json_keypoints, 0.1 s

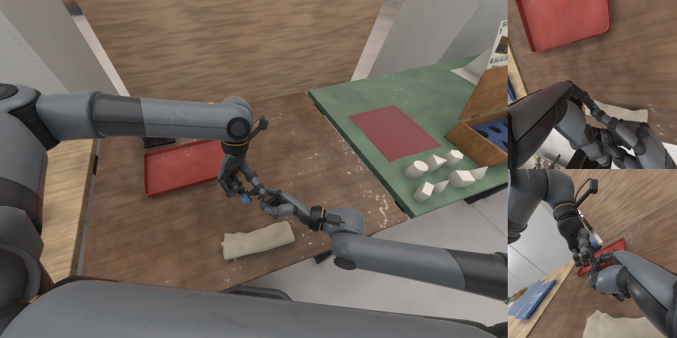R 331 18 132, -39 89 -24, 92 40 -1, 0, tips 35 77 94, 30 110 121, 6 41 65, -13 38 59. L 375 46 148, -61 -52 -60, -10 -70 71, 51, tips 11 12 122, 25 -67 125, 6 -44 75, -13 -40 66. Base. Head 6 54. Camera 122 7 632, 58 6 -81, 10 -100 0
{"right": {"points": [377.2, -89.1, 160.5, 321.8, 13.8, 131.6, 340.1, 21.7, 131.4], "thumb": [35.2, 76.8, 93.9], "index": [29.5, 110.0, 120.9], "middle": [5.6, 40.5, 64.6], "ring": [-13.0, 37.8, 59.3]}, "left": {"points": [447.9, 108.4, 219.9, 371.2, 21.4, 173.0, 378.6, 70.6, 122.9], "thumb": [10.8, 11.9, 121.5], "index": [25.3, -66.6, 125.1], "middle": [5.6, -43.9, 75.0], "ring": [-13.1, -40.3, 66.4]}, "base": [0.0, 0.0, 0.000], "head": [0.097, 0.950]}

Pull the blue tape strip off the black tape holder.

{"right": {"points": [373.0, -86.5, 162.4, 317.5, 16.3, 133.4, 335.8, 24.3, 133.3], "thumb": [35.1, 76.8, 93.9], "index": [29.4, 109.8, 120.9], "middle": [5.6, 40.2, 64.9], "ring": [-12.7, 37.9, 59.2]}, "left": {"points": [447.9, 108.4, 220.0, 371.0, 19.8, 174.8, 378.9, 72.2, 121.3], "thumb": [9.7, 17.2, 119.4], "index": [25.3, -66.2, 125.0], "middle": [5.6, -43.9, 75.1], "ring": [-13.3, -40.3, 66.6]}, "base": [0.2, 0.0, 0.000]}
